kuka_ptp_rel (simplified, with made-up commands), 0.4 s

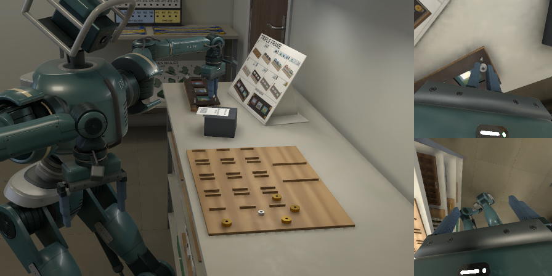R joints 118 72 -100 131 -73 97 -95, 320 -273 940, 0 0 -100, -44 -90 0, 110. L joints 85 128 -86 69 -87 91 -61, 10 752 872, 0 0 -100, -4 -100 0, 15. Torso joints 280. Base. Camera 991 -958 1513, -47 79 -39, 86 51 3

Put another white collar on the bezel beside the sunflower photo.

L: PTP_REL {A1 -0.07, A2 -1.71, A3 -0.47, A4 -1.61, A5 0.13, A6 -0.51, A7 0.07}
L: GRIP(8.0)
